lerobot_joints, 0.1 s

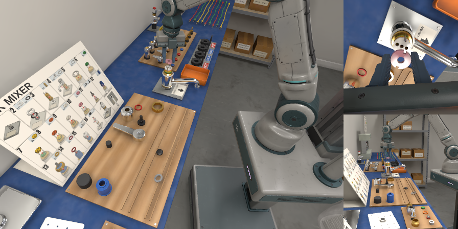R joints 31 27 -8 96 5 57 38, 477 -314 163, 0 0 -100, -98 -20 0, 31. Torso joints 531. Camera 499 431 641, -6 -66 -75, -100 -1 9
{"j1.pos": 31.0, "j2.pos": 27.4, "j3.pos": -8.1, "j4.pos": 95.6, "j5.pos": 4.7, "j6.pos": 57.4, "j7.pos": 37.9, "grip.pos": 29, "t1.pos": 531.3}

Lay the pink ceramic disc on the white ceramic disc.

{"j1.pos": 31.8, "j2.pos": 28.7, "j3.pos": -8.1, "j4.pos": 96.0, "j5.pos": 4.7, "j6.pos": 55.6, "j7.pos": 36.2, "grip.pos": 23, "t1.pos": 531.3}
